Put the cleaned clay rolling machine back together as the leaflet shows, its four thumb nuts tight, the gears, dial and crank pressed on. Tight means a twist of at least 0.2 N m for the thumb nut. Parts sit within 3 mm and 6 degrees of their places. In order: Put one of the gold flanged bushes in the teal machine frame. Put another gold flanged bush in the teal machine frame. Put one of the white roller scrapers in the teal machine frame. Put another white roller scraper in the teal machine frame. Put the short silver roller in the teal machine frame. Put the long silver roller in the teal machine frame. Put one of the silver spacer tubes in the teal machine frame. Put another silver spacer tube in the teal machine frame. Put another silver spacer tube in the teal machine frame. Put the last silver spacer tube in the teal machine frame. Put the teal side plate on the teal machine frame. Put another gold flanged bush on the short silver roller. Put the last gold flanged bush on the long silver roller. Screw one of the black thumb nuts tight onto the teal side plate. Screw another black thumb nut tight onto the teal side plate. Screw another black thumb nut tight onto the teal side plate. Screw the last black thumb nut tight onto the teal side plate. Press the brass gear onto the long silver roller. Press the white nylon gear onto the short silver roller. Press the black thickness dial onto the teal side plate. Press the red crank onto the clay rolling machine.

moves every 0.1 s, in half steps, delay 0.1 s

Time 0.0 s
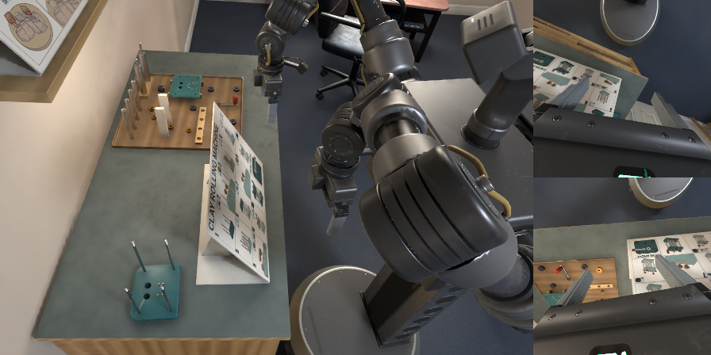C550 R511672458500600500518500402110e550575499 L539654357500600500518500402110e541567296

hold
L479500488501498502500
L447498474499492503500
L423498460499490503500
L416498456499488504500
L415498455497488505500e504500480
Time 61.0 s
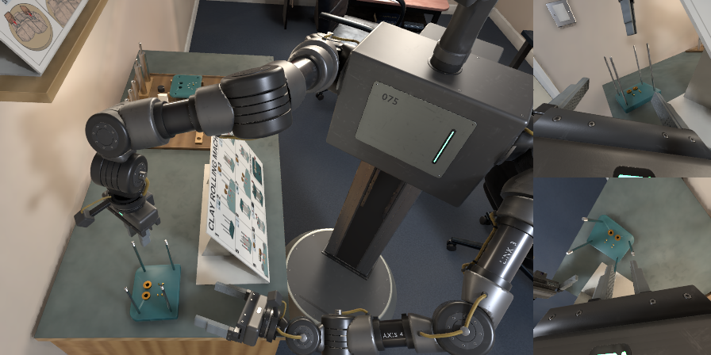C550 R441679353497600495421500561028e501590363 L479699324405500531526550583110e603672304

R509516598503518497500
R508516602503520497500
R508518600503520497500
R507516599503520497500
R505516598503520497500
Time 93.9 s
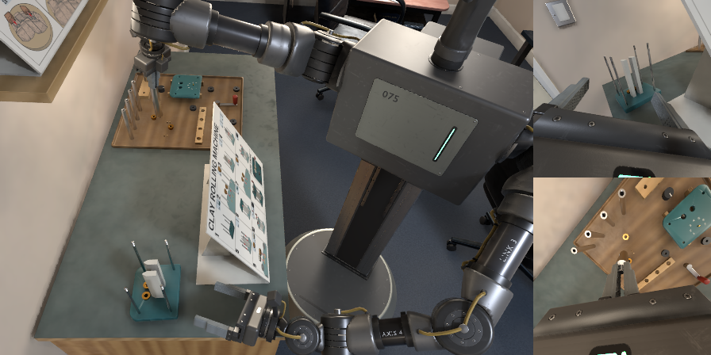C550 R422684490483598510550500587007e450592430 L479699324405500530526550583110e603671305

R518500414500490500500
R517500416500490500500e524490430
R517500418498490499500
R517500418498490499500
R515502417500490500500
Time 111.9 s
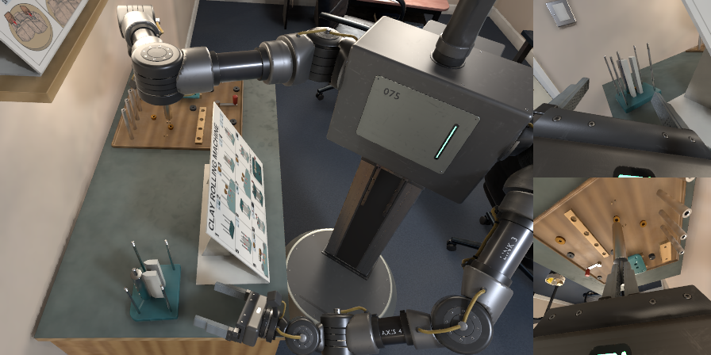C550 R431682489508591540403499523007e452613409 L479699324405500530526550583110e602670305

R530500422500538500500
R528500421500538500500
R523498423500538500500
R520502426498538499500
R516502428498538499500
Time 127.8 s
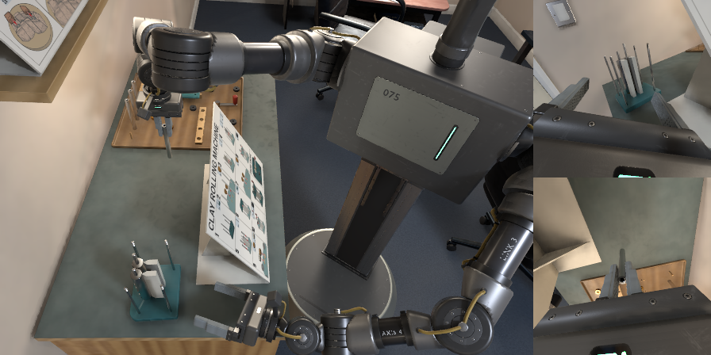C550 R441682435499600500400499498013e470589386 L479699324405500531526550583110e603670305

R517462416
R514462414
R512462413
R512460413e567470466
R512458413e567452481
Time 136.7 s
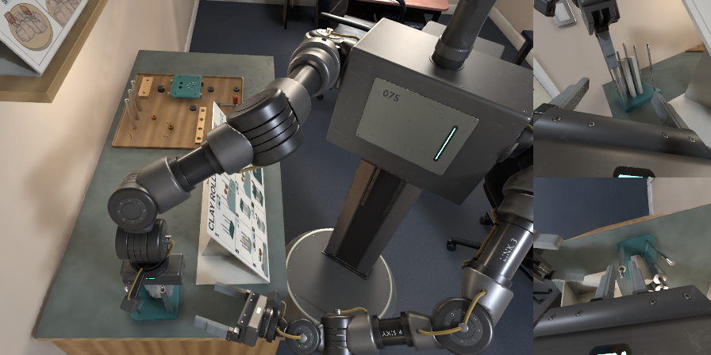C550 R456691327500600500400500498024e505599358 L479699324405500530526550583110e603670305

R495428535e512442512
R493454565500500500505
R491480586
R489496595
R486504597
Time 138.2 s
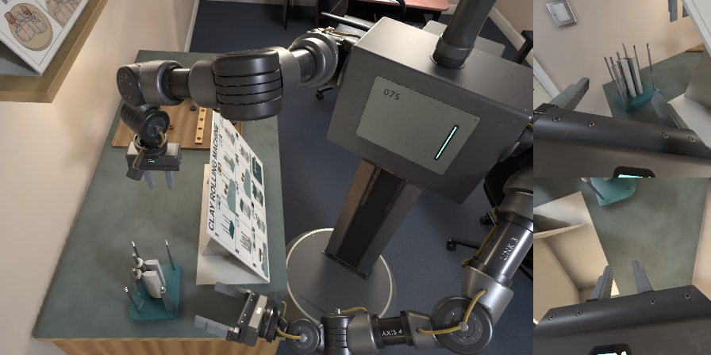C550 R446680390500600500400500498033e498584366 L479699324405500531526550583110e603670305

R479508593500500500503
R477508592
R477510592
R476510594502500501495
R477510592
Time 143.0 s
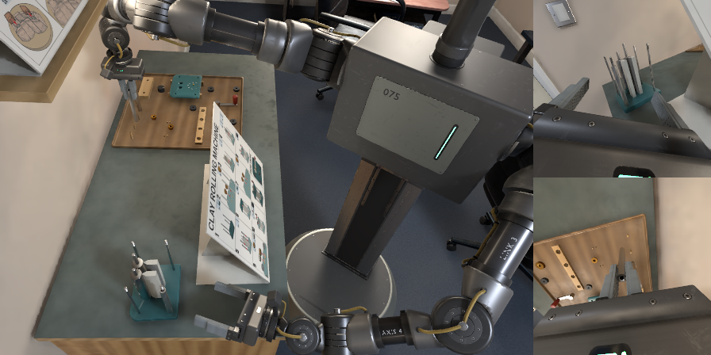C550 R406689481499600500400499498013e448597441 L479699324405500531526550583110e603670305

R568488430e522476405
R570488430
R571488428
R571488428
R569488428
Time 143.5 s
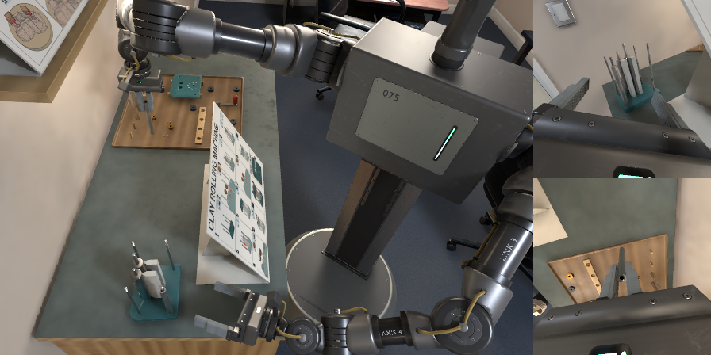C550 R423685464499600500400499498013e454591416 L479699324405500531526550583110e603670305

R565486428
R562484424
R555478419
R545474417e557470429
R533468414
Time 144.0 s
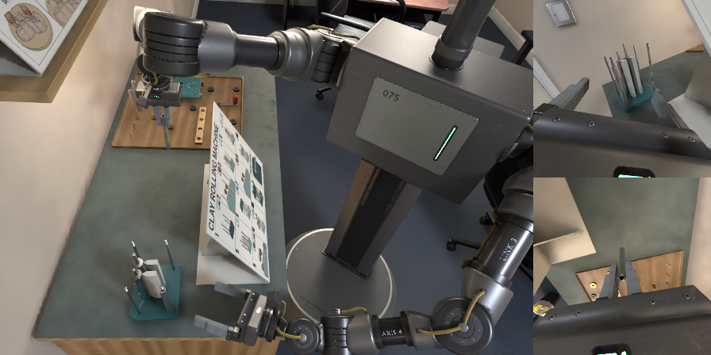C550 R439681444499600500400499498013e466587394 L479699324405500531526550583110e603670305

R525464413
R520462410
R517462411
R516460413
R516460413
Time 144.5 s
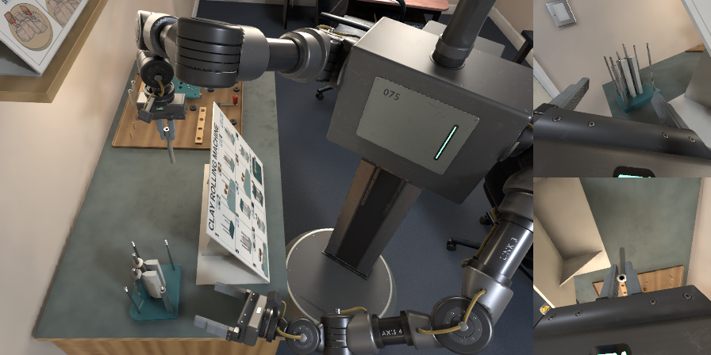C550 R446672422500600500400500498013e483580378 L479699324405500530526550583110e603670305

R516460413
R517462411e569472473
R516462409e567458488
R513466410
R512472407e553478488
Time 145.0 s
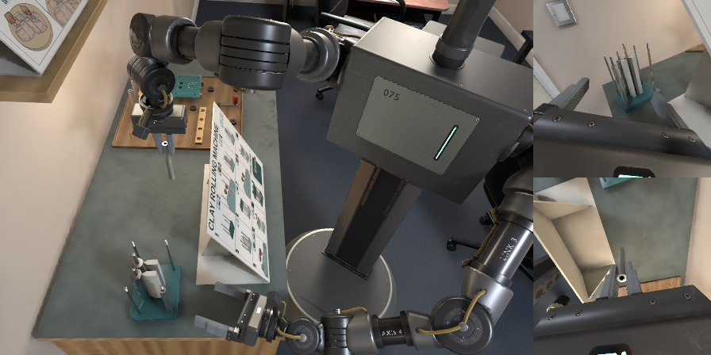C550 R450662399500600500400500498013e501572370 L479699324405500531526550583110e603670305

R511482406
R507490405
R503496403e522496494
R504500401e514488502
R505500404
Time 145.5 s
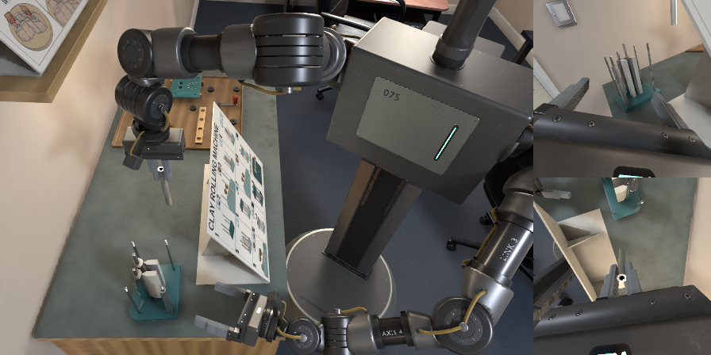C550 R453658374500600501400500498013e512570367 L479699324405500530526550583110e603670305

R504504417
R504512432
R502520460
R499522487
R500514500
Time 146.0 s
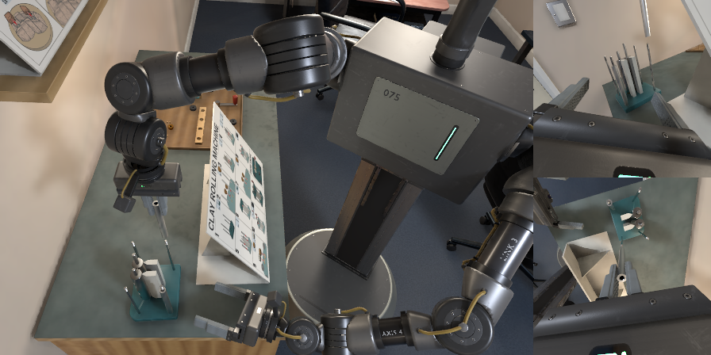C550 R454660355500600500400500498013e513572365 L479699324405500530526550583110e603670305

R499504502
hold
hold
hold
R500502500
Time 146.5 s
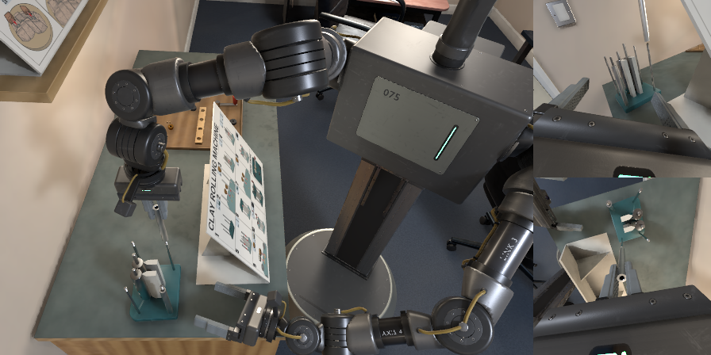C550 R454662355500600500400500498013e513573365 L479699324405500530526550583110e603670305

R500504500
R500506500
R500508500
R500512500
R500514500
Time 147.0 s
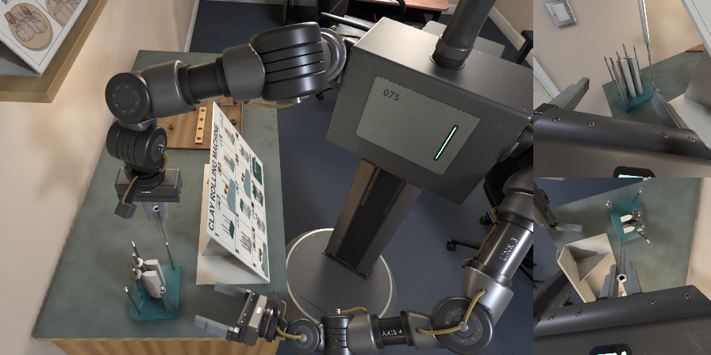C550 R453663355500600500400500498013e512574364 L479699324405500530526550583110e603670305

R500516500
R500520500
R502526501
R502534501
R500542500
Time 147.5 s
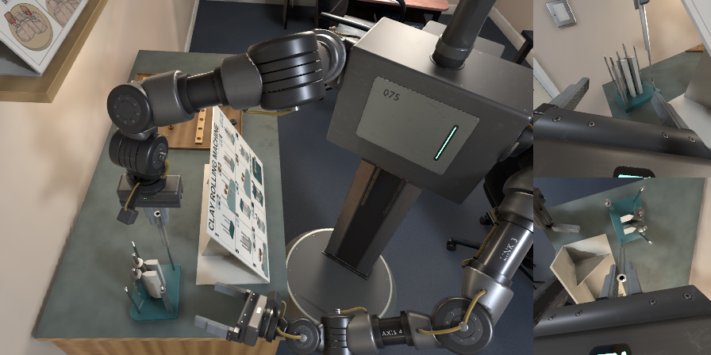C550 R453668355500600500400500498013e512577363 L479699324405500530526550583110e603670305

R500544500
R500544500e492522494
R500544500
R500544500
R500544500
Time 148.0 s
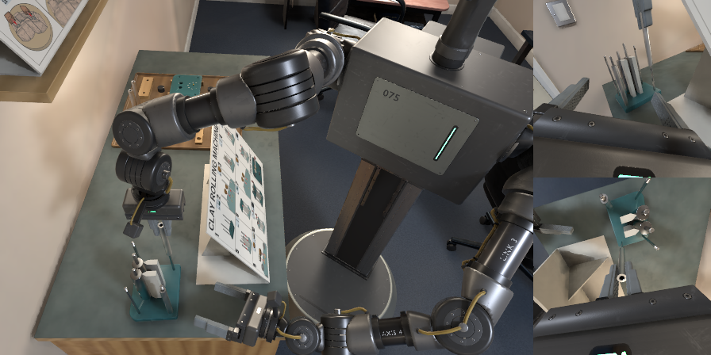C550 R453679355500600500400500498013e510583361 L479699324405500530526550583110e603670305

R500544500
R499544502
R499542502
R500544500
R500544500
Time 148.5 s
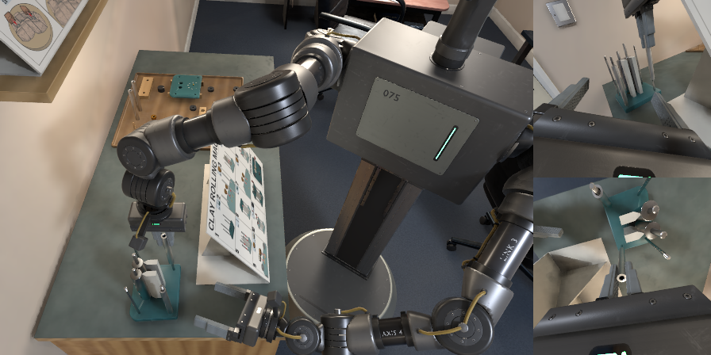C550 R453691355500600500400500498013e508591359 L479699324405500530526550583110e603670305

R500536500
R500528500
R500518500
R500512500
R500508500
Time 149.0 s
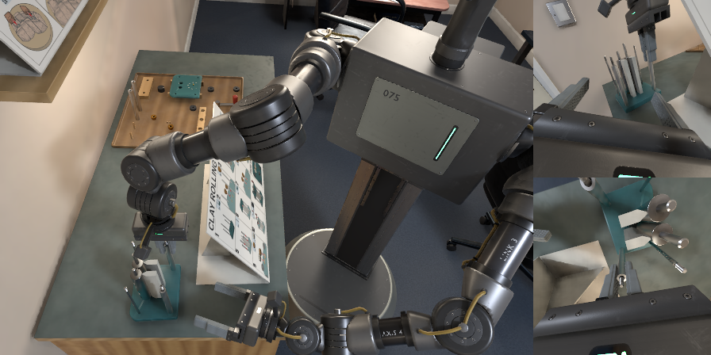C550 R453699355500600500400500498013e506597358 L479699324405500530526550583110e603670305

R500506500
hold
hold
R500500500500500500514
R500500500500500500511
hold
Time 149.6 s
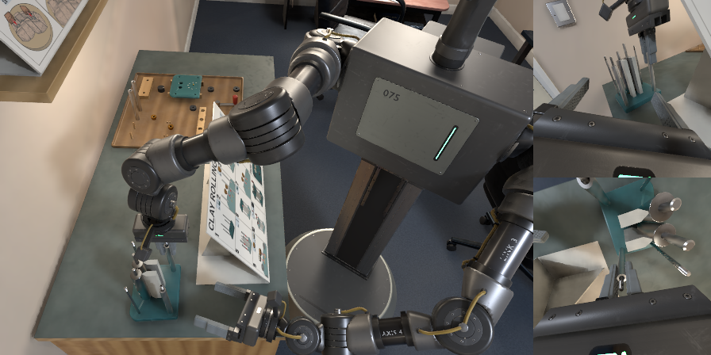C550 R453701355500600500400500498013e506598357 L479699324405500530526550583110e603670305

hold
hold
hold
R500490500
R500478500
R500454500
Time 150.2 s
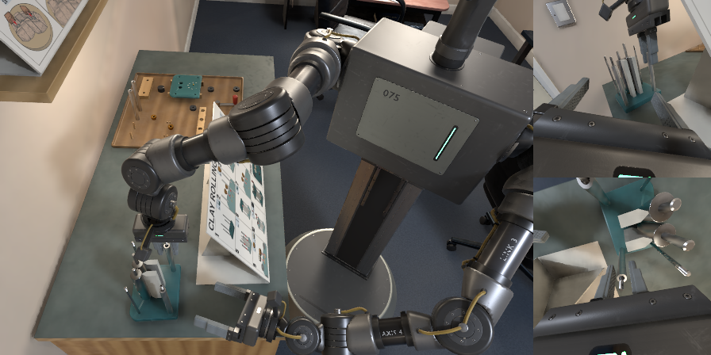C550 R453700355500600500400500498024e506598357 L479699324405500531526550583110e603670305

R501434503e510448511
R499414506500502500500
R497410516500506500505
R491434544497514501500
R487466575496522500503
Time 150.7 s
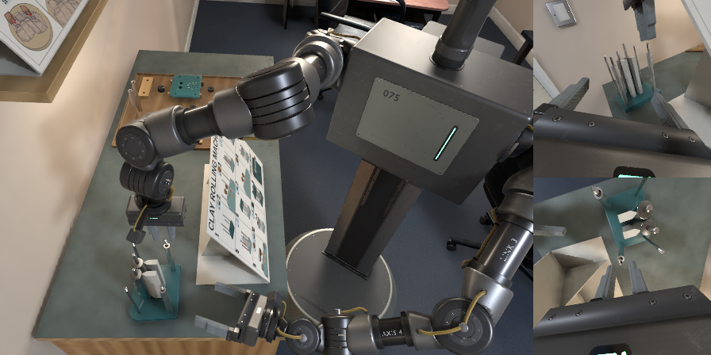C550 R453683356499600500400499500024e509585360 L479699324405500531526550583110e603670305

R482490595496528500500
R480500600496530500500
R480502600496532500500
R483502598496530500503e451484533
R483502598495530502500
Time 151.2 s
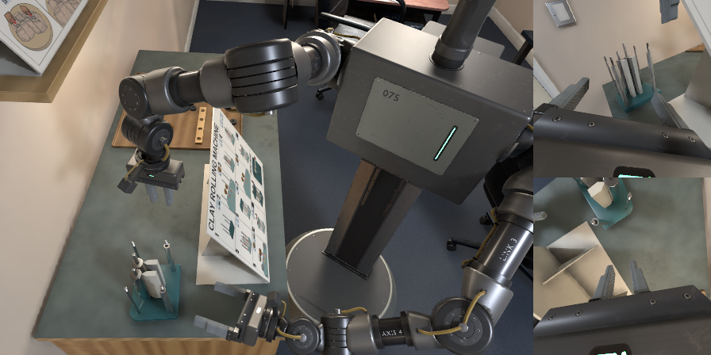C550 R449679379498600496403499523027e502580366 L479699324405500531526550583110e603670305

R480502600497530503500
R478504600497532501500
R474504598497532503500
R473506597497532503500
R471506596497532503500
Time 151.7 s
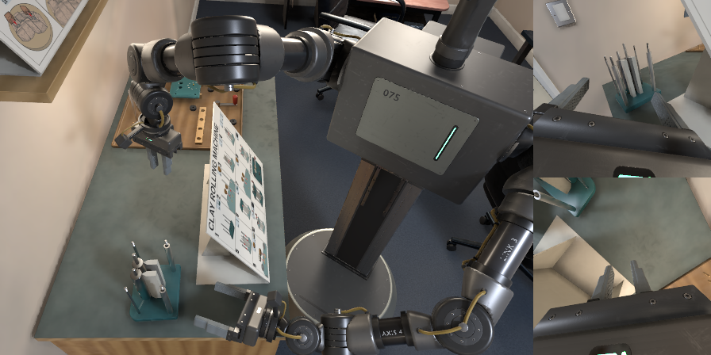C550 R443680404495600492413499549030e487577377 L479699324405500530526550583110e603670305

R471508596496532505504e436496566
R469508596496534505500
R468508597496534505500
R465508598498534505497
R465508598498532505500
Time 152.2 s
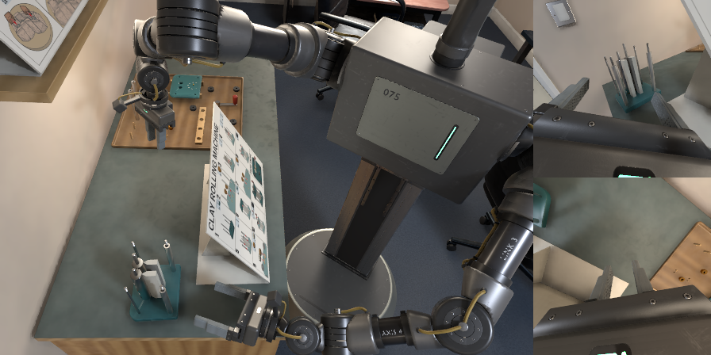C550 R435682429489599491431499573034e471577394 L479699324405500530526550583110e603670305

R466508597498532505500
R468508597496534505500
R469508596498534505500
R466510597498532505500e467508584
R463508595498530505500
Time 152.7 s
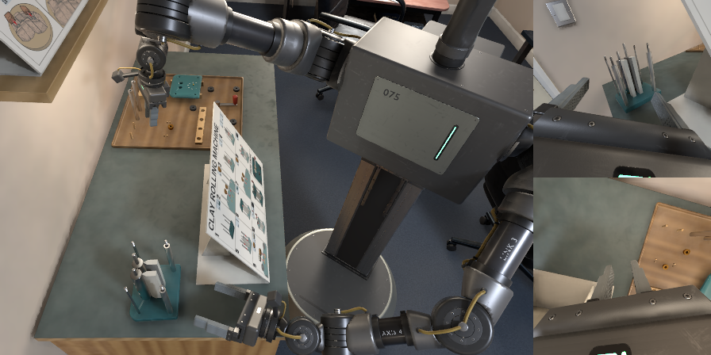C550 R426684454482598492456499590031e459580414 L479699324405500530526550583110e603670305

R457508588498528505500
R452508588498526504500
R447510586498524504500
R445510585500522504500
R444510582500520504500
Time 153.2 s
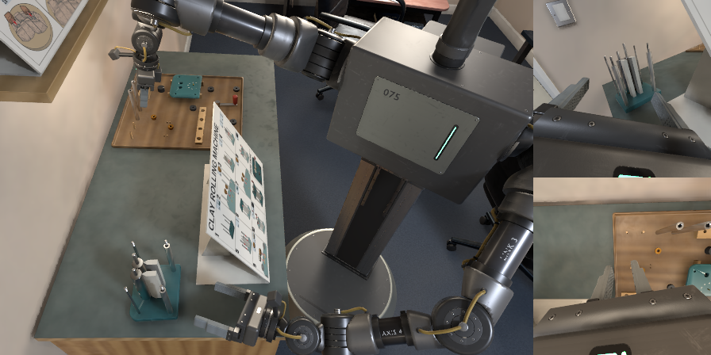C550 R415686477477597495479500598031e452584435 L479699324405500530526550583110e603670305

R444510582500518504500
R442516582501518503500
R445524576501516503500
R460542550499512502500
R481556524
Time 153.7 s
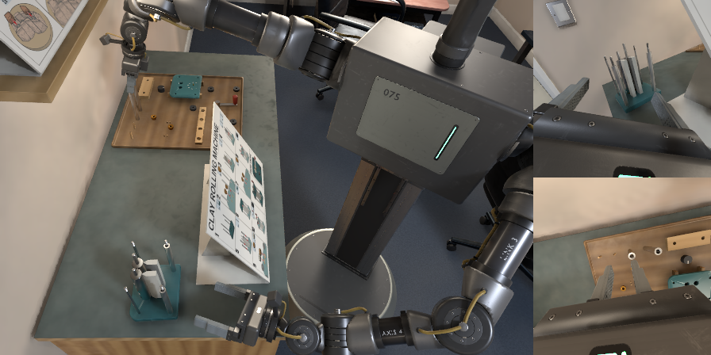C550 R400691498475597499495500600031e450593455 L479699324405500530526550583110e603670305

R495552507501502503500
R499534502
R501514498
hold
hold
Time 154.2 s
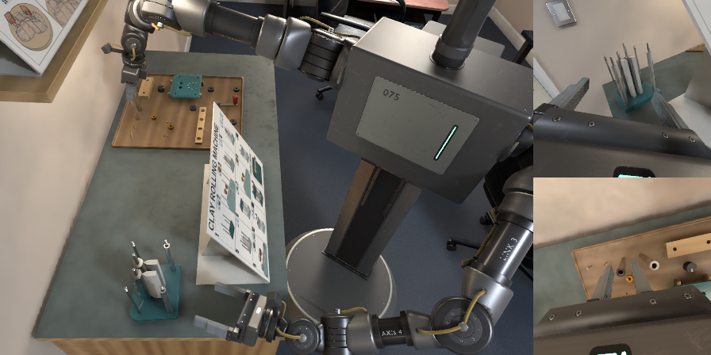C550 R397701501474597500498500600031e449601461 L479699324405500530526550583110e603670305

hold
R501500498500500500495
R499500497500500500469
hold
R501498498
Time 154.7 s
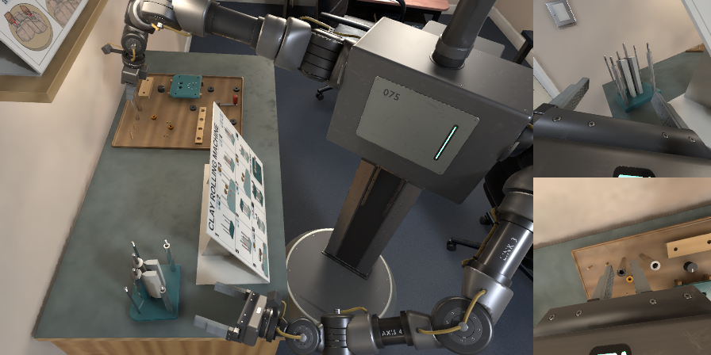C550 R397701501474597500498500600023e449601461 L479699324405500530526550583110e603670305

hold
hold
hold
R500490500
R502476501
R502456501
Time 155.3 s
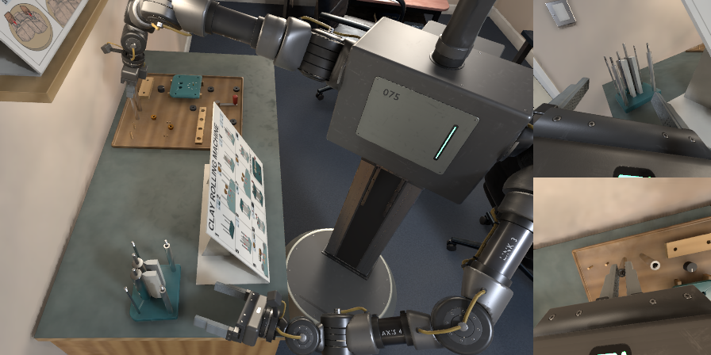C550 R397700501474597500498500600013e449600460 L479699324405500530526550583110e603670305

R504440495e508458491
R517440477
R531450455
R543468436
R549484423
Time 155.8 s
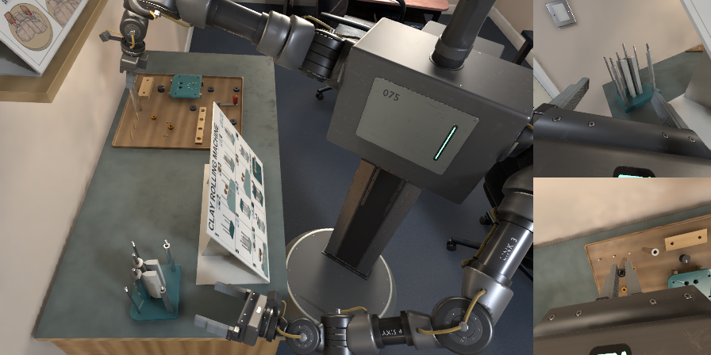C550 R401687495473596500498500600013e450590453 L479699324405500531526550582110e603670305

R553492419
R555494419
R555492419
R555492419
R555492419
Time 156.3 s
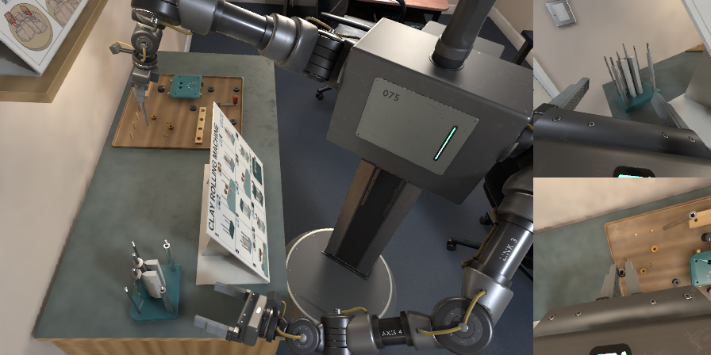C550 R415685475473596500498500600013e454582431 L479699324405500531526550583110e603670305

R553494420e526476431
R551492420
R547490418
R542486416498502499500
R534478412
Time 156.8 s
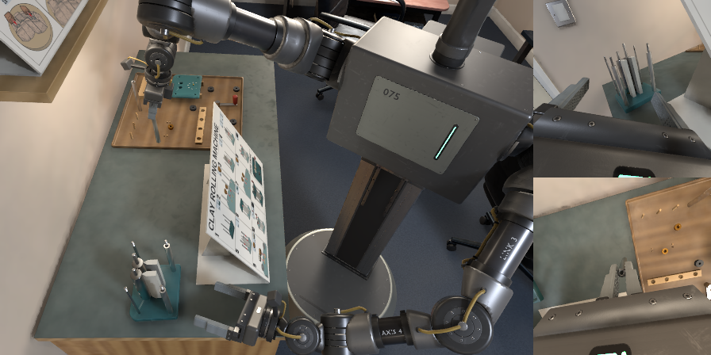C550 R428683454474596500498500600013e461576412 L479699324405500531526550583110e603670305

R526472411500504500500
R518468410501504498500
R509466410501506498500e569478428
R504464412500506500500
R501462413500506500500
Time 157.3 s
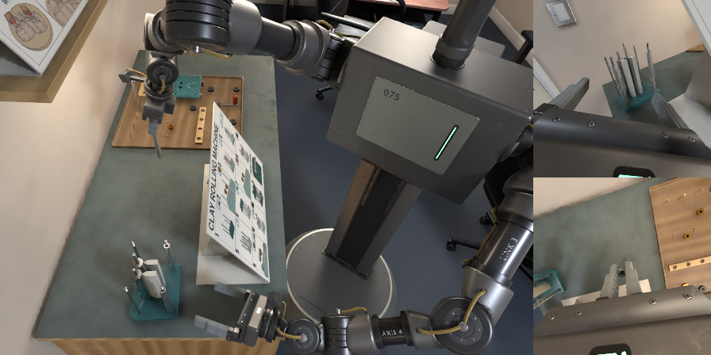C550 R433675431474597501503500600013e477571391 L479699324405500530526550583110e603670305

R502460411500506500500
R503460409498506499500
R502460411498506499500
R502462411500506500500
R502462411500506500500e560488472
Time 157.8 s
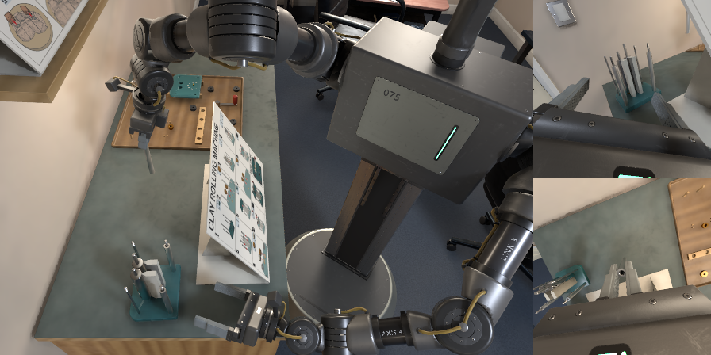C550 R434665408474597502508500600013e495567377 L479699324405500530526550583110e603670305

R502462411
R502462411500504500500
R502462411500506500500
R503464409500506500500
R504470408497504501500
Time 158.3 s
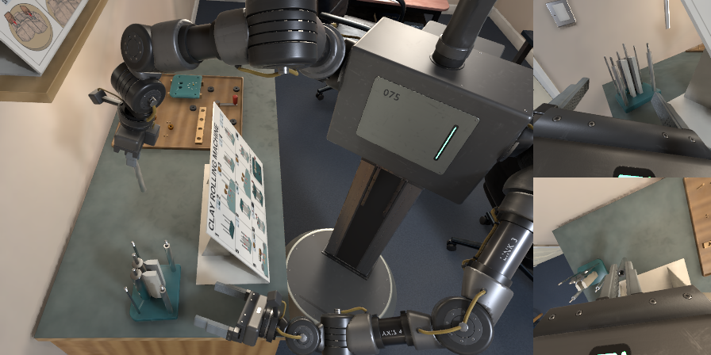C550 R434655385474597504513499599013e509565371 L479699324405500530526550583110e603670305

R504476406497504501500
R504484406
R504492406e508506492
R504500406500500500500
R503500403
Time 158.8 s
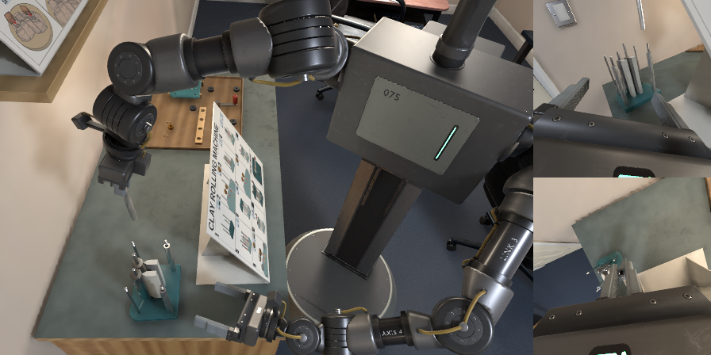C550 R436651360474597504516500599013e515566368 L479699324405500530526550583110e603670305

R505502404
R503500403
R503502403
R502504407
R502518426
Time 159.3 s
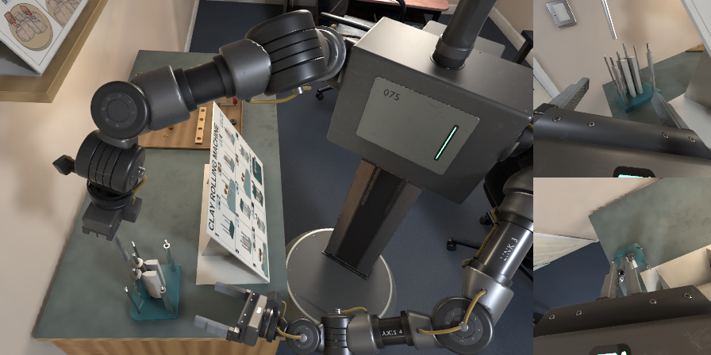C550 R437651336474597505516500599013e511571366 L479699324405500530526550583110e603670305

R503532449e480542487
R503536473
R500528489
hold
R501504503
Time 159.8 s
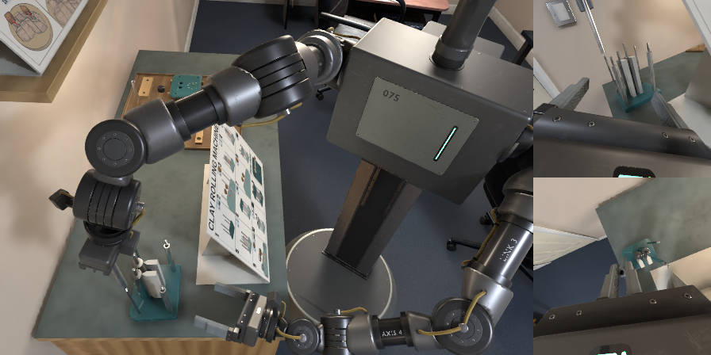C550 R437658326474597504516500599013e507580364 L479699324405500530526550583110e603670305

hold
hold
R499500497
R499502497
R498504499
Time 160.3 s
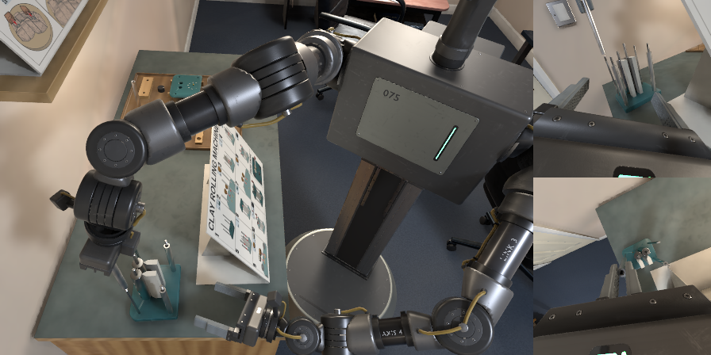C550 R437659326474597504516500599013e507580364 L479699324405500530526550583110e603670305

R499506502
R500508500
R502510501
R502514501
R500516500
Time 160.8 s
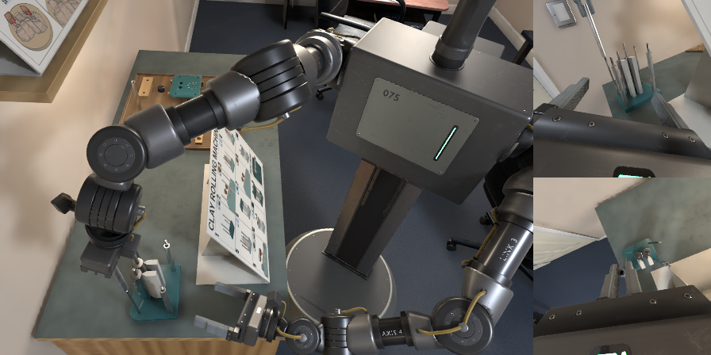C550 R437661326474597504516500599013e506581363 L479699324405500530526550583110e603670305

R500520500
R500526500
R502536501
R502542501
R500544500
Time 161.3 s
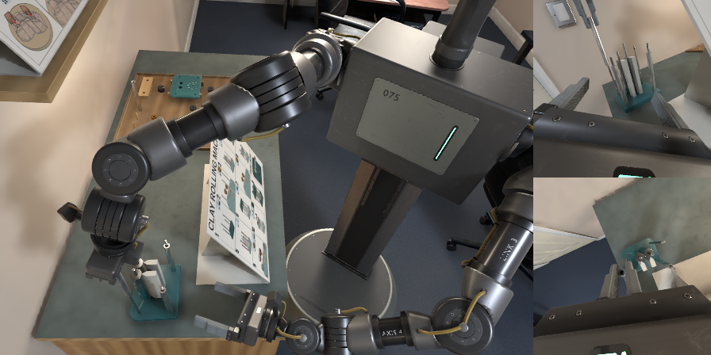C550 R437668326474597504516500599013e506585362 L479699324405500530526550583110e603670305

R500544500
R500544500
R500546500
R500544500
R500544500
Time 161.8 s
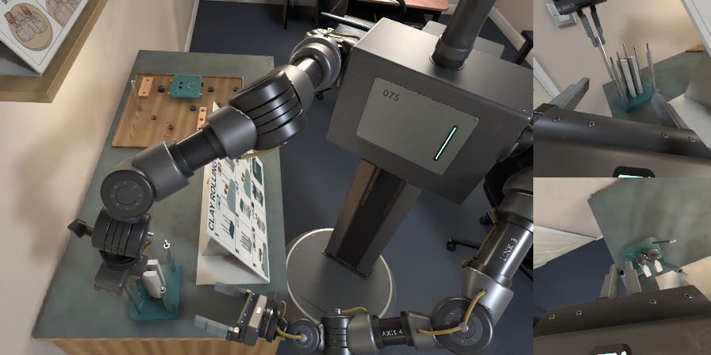C550 R437680326474597504516500599013e506592359 L479699324405500530526550583110e603670305

R498544499
R500546500
R500544500
R500544500
R500536500
